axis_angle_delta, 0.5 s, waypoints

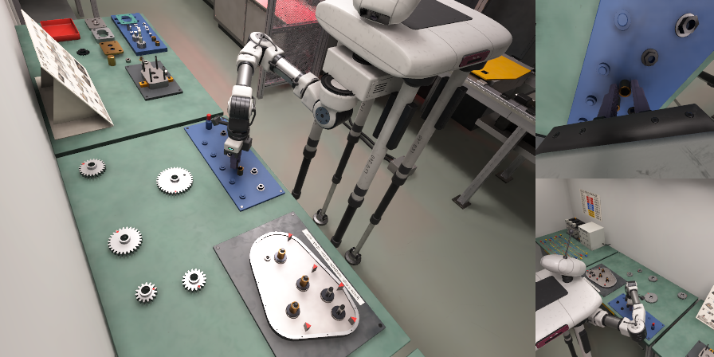R 568 -61 22, 0 0 -100, -77 -64 0, 24. Base. Camera 1008 650 832, -44 -53 -72, -84 53 13

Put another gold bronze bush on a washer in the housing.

position: 0.0 0.1 1.4; rotation: -0.95 0.30 0.05 0.5; gripper: 0.0
base: 0.0 0.1 0.0
